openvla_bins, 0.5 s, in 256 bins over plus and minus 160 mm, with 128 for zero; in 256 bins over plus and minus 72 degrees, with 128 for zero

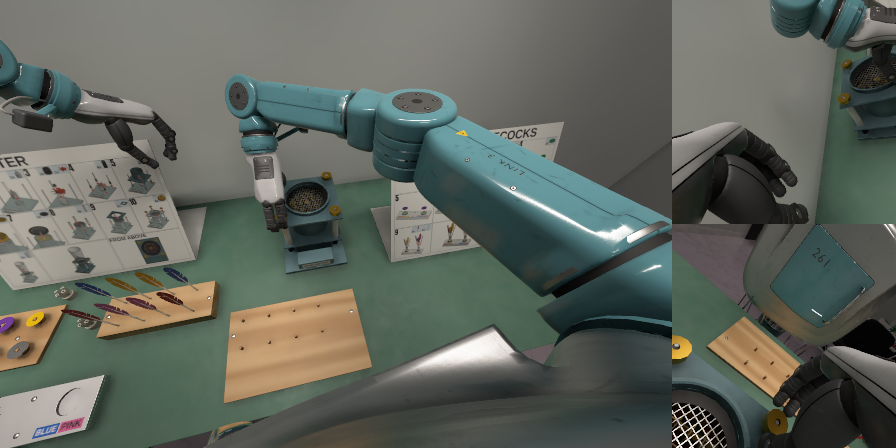R -118 -17 486, 0 60 80, 11 79 -60, 29, tips 15 25 124, 21 69 125, 4 69 125. L -358 -136 457, 0 60 80, -57 66 -50, 19, tips 15 -30 125, 21 -64 126, 4 -64 125. Base. Head -19 53. Camera 535, 0 -60 -80

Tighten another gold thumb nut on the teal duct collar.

128 128 128 128 128 128 52 128 131 128 128 124 127 128 123 128 128 128 128 128 128 128 52 128 128 128 128 128 128 128 128 128 128 128 128 128 128
